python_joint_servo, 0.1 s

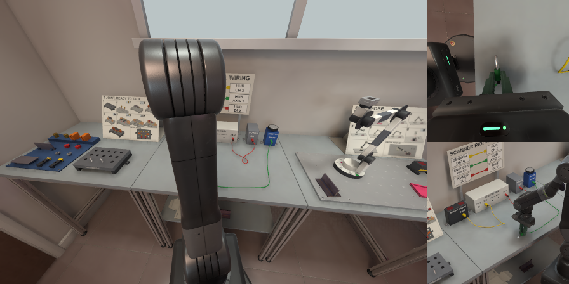R joints -8 17 114 11 48 -86, 374 13 34, 1 14 -99, 100 -5 0, 13. Torso joints 392. Base. Head -6 36. Camera -82 -8 589, 80 -8 -59, -10 -100 0
arm.servo_j([-0.148, 0.289, 1.998, 0.188, 0.834, -1.494])
arm.gripper.move(0.013)
torso.move(0.392)
base.move(0.000, 0.000, 0.000)
head.move(-0.098, 0.630)

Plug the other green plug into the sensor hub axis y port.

arm.servo_j([-0.116, 0.234, 1.917, 0.166, 0.955, -1.415])
arm.gripper.move(0.006)
